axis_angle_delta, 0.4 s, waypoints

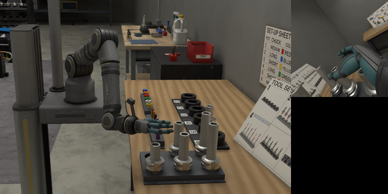R 388 -475 177, 100 -5 0, -5 -99 14, 65, tips 13 0 105, 20 78 105, 5 79 105. Base. Camera 211 -1543 616, 9 95 -30, 100 -9 2

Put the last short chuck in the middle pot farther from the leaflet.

position: -1.2 -1.4 -2.8; rotation: 0.97 0.25 0.00 0.7; gripper: 6.5; thumb: 0.0 0.0 0.0; index: 0.0 0.0 0.0; middle: 0.0 0.0 0.0
